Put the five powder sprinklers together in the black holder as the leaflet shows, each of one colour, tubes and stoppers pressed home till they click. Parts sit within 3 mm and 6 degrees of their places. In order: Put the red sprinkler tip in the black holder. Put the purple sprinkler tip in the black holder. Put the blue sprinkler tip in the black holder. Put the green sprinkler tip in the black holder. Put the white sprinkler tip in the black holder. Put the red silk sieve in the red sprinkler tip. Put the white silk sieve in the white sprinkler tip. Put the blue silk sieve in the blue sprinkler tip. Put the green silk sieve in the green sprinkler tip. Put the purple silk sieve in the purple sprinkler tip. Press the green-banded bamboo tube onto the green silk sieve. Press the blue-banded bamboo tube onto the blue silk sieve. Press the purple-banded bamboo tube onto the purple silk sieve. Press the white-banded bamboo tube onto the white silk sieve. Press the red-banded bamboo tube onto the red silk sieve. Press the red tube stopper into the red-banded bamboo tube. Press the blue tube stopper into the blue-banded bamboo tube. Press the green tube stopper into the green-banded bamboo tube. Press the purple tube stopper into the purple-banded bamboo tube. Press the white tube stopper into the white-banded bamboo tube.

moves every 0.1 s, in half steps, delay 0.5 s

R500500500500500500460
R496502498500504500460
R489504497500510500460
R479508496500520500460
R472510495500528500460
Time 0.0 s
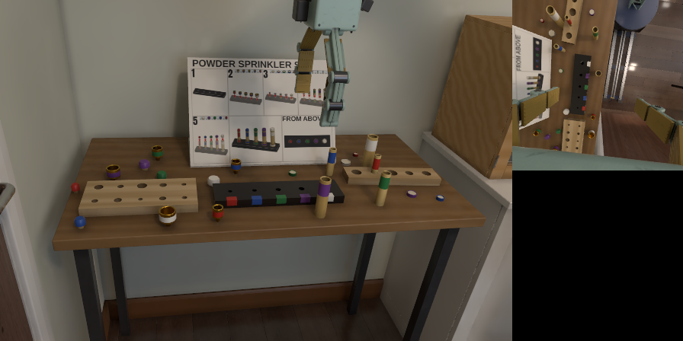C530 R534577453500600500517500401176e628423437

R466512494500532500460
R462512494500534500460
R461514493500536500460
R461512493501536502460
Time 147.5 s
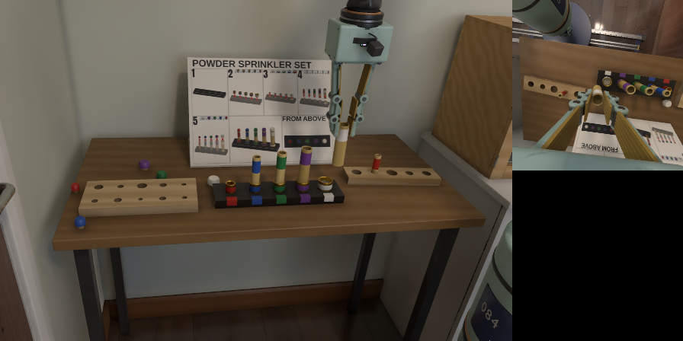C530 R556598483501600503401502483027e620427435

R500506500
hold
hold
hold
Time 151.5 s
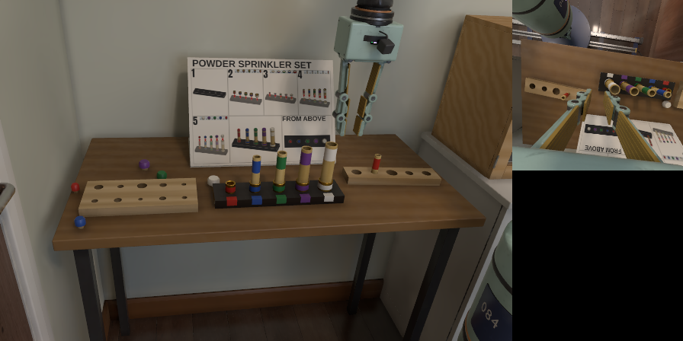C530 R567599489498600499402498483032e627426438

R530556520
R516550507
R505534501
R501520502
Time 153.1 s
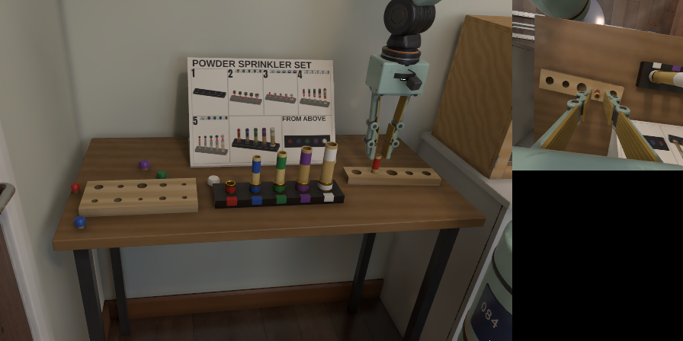C530 R589624504500600500401500483032e621434461

R500498500500500500468
hold
hold
hold
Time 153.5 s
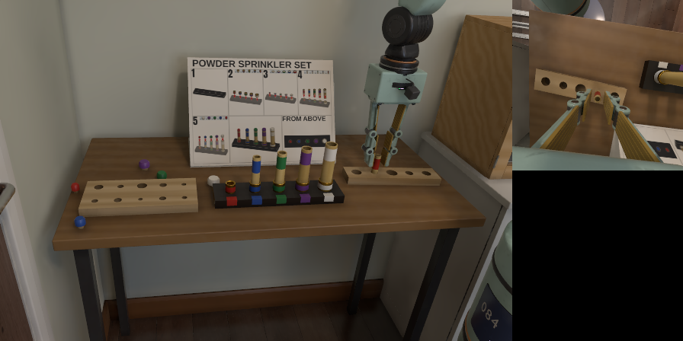C530 R589627504500600500401500483032e619435463

hold
hold
hold
hold
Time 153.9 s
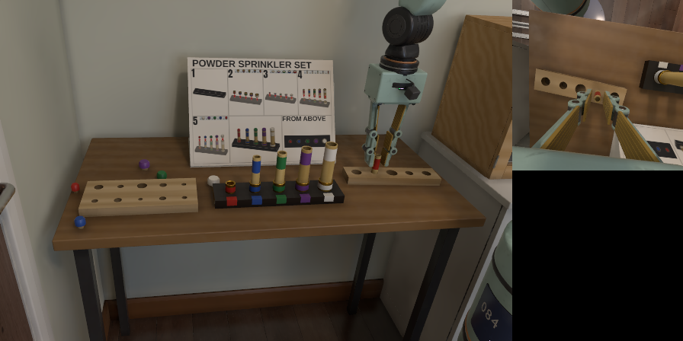C530 R589627504500600500401500483018e619435463

R500480500
R498460501
R489454504
R471462514
R444470523
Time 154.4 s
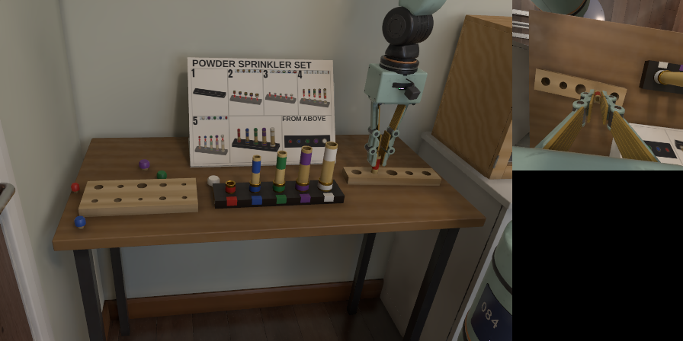C530 R589627504500600500401500483015e619435463

R421472523
R405476504
R402474478
R399474461
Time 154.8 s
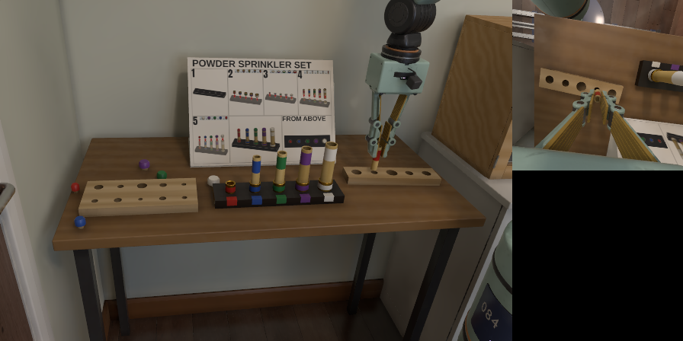C530 R587618505500600501401500483015e623432457

R399472454
R400472452
R400472452
R399472450
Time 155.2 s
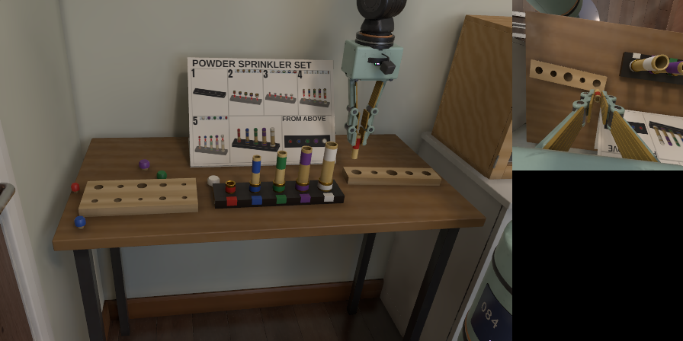C530 R569613506502600500401502483015e616433454

R400474452
R402474451
R400474452
R400474452
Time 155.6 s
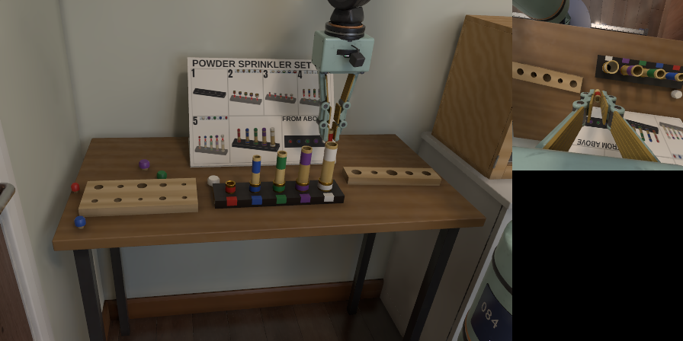C530 R549607496502600502401502483015e609433447

R401474453
R401474453
R401474453
R404480454
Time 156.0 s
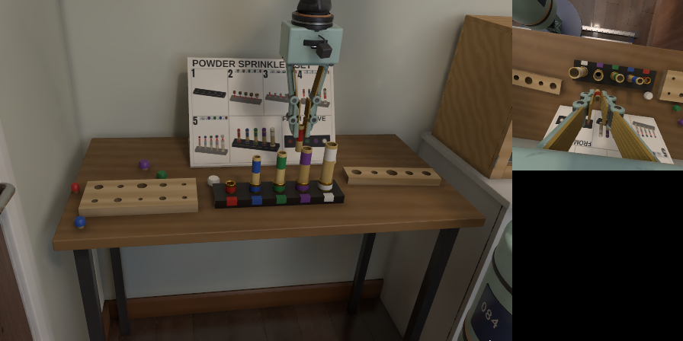C530 R528601486501600501401502483015e601435442

R413488458
R433514467
R455542478
R477574488
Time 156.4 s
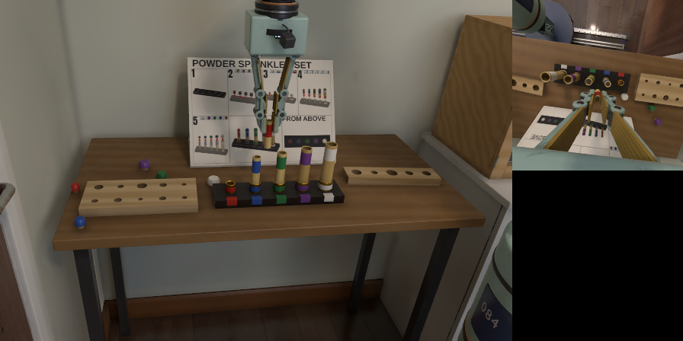C530 R505594475501600501401502483015e592438438

R491592496
R500584500
R501560502
R503534501
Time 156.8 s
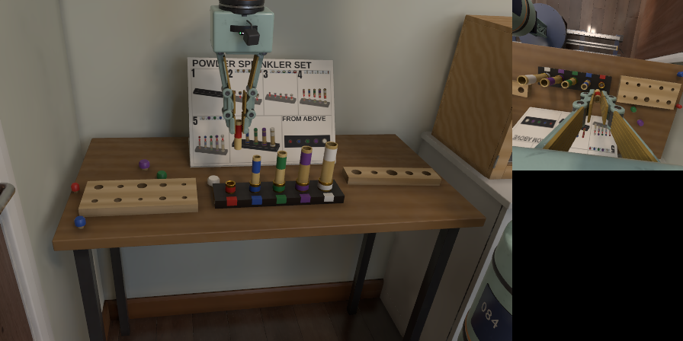C530 R494597470502600501401502483015e582443436

R500518500
hold
hold
hold
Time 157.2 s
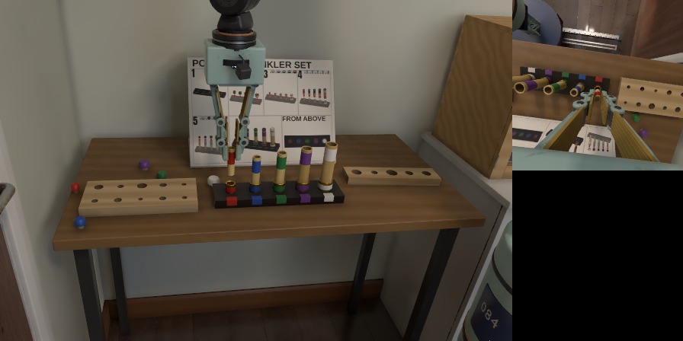C530 R493613469500600500401500483015e573449439

R502502499
R502506499
R500508500
R500508500
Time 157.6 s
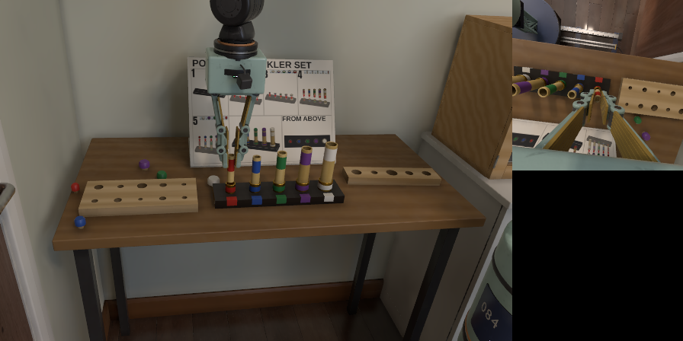C530 R492615469500600500401500483015e573449439

R500508500
R500508500
R500510500
R500510500
R500510500
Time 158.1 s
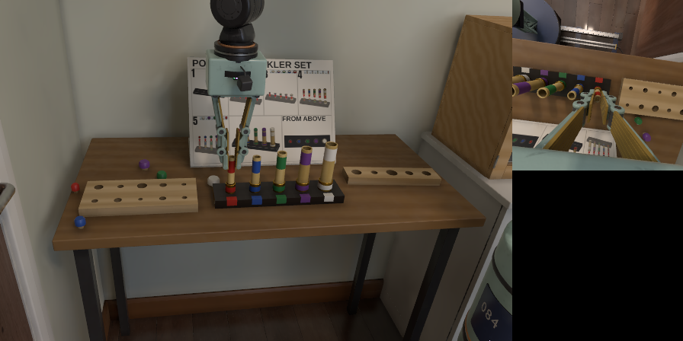C530 R493616469500600500401500483015e572450440

R500508500
R500506500
R500506500
hold
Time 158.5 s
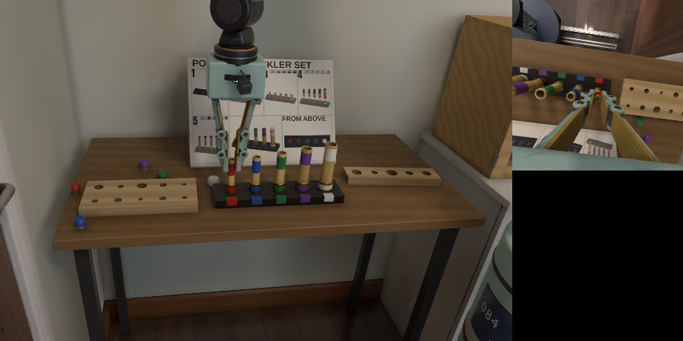C530 R493618469500600500401500483015e571450440

hold
R500500500
hold
hold
hold
R500500500500500500515
R500500500500500500513
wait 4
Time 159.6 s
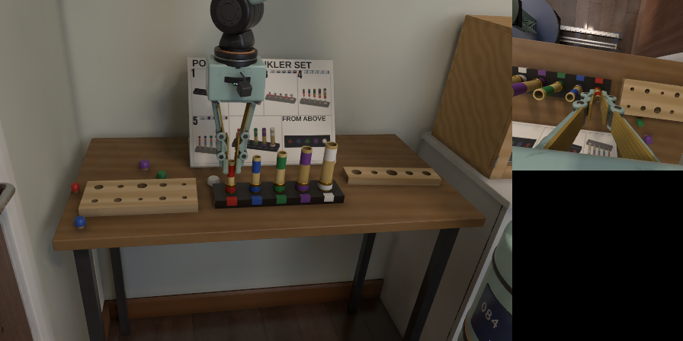C530 R493619469500600500401500483015e571451440

R500494500
R500478500
R500458500
R497436499
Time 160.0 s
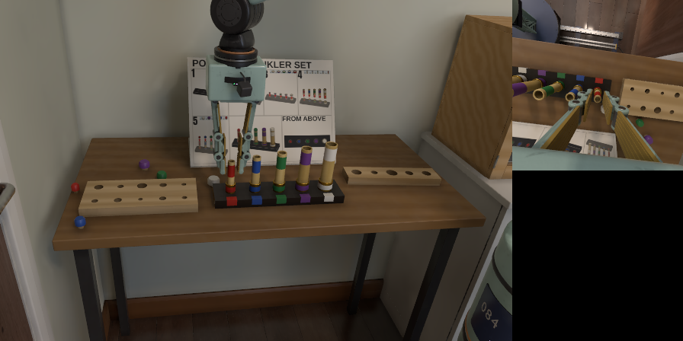C530 R493619469500600500401500483029e571451440

R492432498500496500505
R480448498500490500500
R463478500503482501500
R444502500503474501500
R432512498502468503500
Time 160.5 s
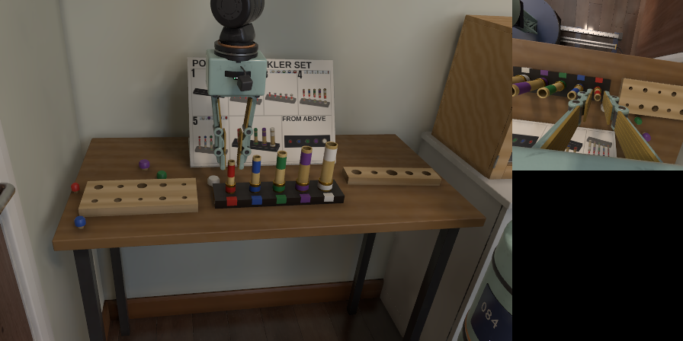C530 R493611469499600500401499483029e575447438

R425522498503464505500
R426520497504462507500
R426520499504462507500
R425520502504464507500
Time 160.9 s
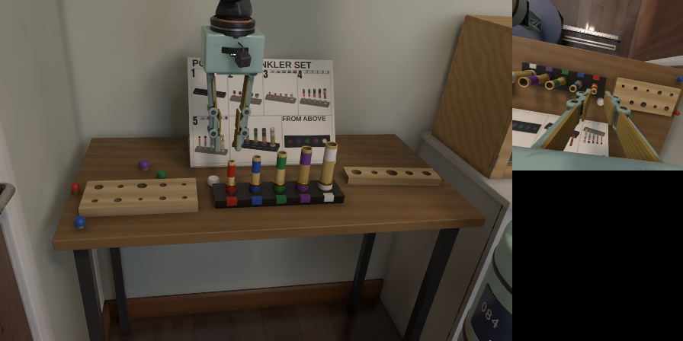C530 R487604469499600501403499474034e575447437

R424522500503464510500
R425522498503462510500
R425520498503462510500
R425520498503464510500
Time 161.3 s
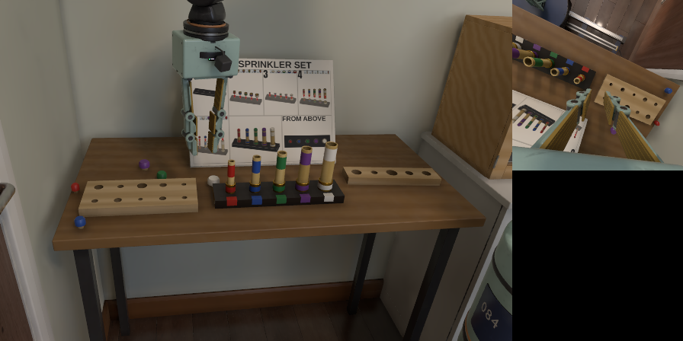C530 R470608468496600503415498447034e564454437

R425520498503464510500
R425520498503462510500
R423520499505462509500
R423520499505464509500
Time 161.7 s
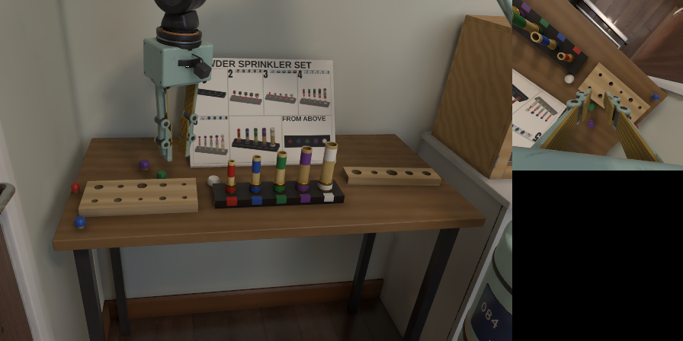C530 R457612468492600503430497428034e555462438

R424520496503464510500
R424520496503464510500
R425520498503464510500
R425522498503462510500
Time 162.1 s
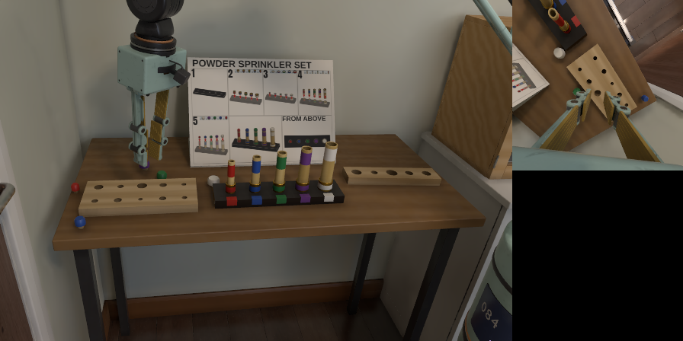C530 R441616468488599502452496412034e546471439

R424522500503462510500
R424520500502464508500
R426520499502466508500
R437522499502470508500
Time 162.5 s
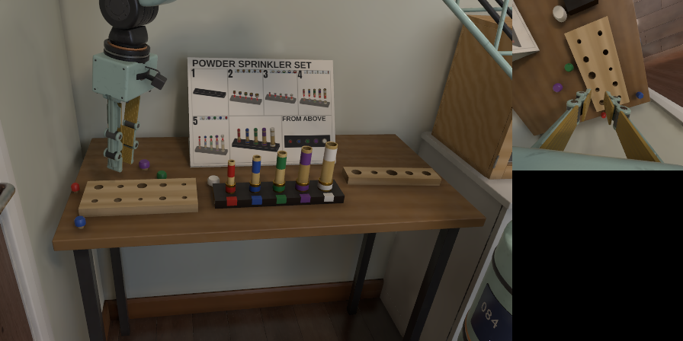C530 R425619467484599501477497403034e537481440

R457522497502478508500
R475522501500488507500
R489518502
R498512504500500504500
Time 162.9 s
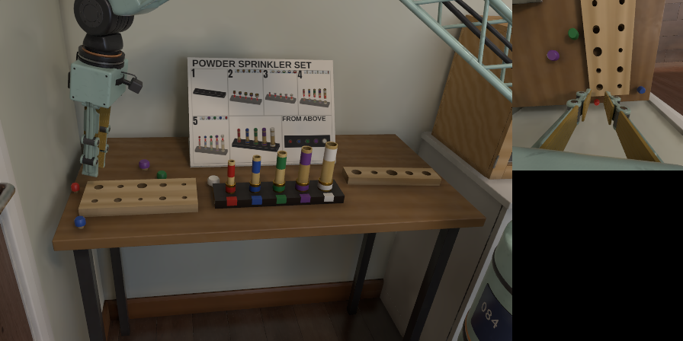C530 R408624467482598497507499400034e528494441

R502502499
hold
hold
hold
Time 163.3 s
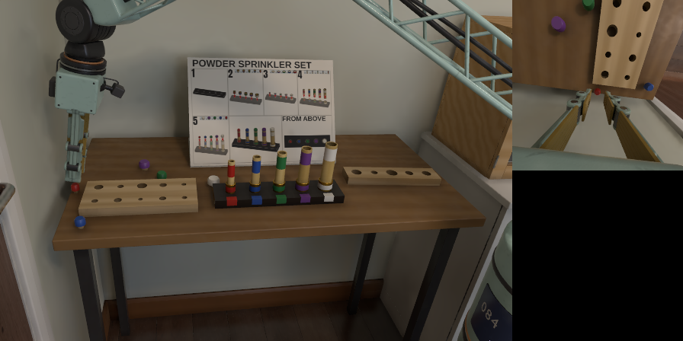C530 R401628466480598496518499402034e524501442

R500518500
R499532498
R499538498
R499526498
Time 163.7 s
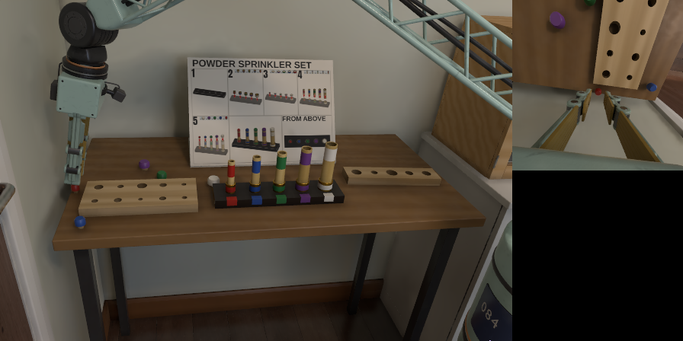C530 R401629467478597496517500402034e525500442

R500512500
R500506500
hold
R500500500500500500466
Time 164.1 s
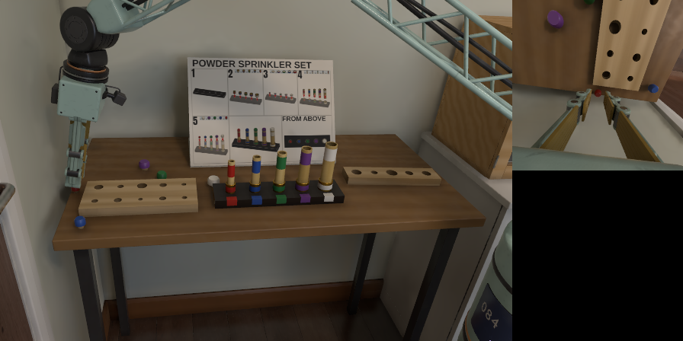C530 R401633466478598496517500402034e523502443

hold
hold
hold
hold
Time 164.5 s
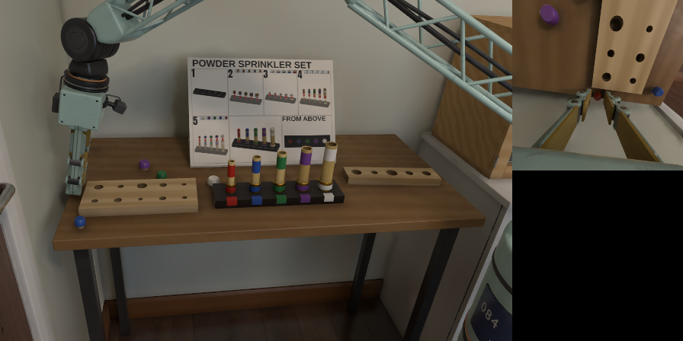C530 R401636466478597496517500402034e523503443

hold
hold
hold
R503480501
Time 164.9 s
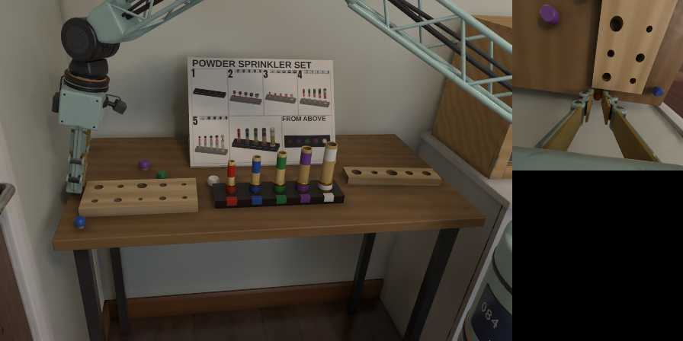C530 R401636466478598496517500402018e523503443

R509462499500502500500
R523448500500510500500
R538454501500518500500
R554464501499528498500
R566472501501534497500
R573480502501536497500
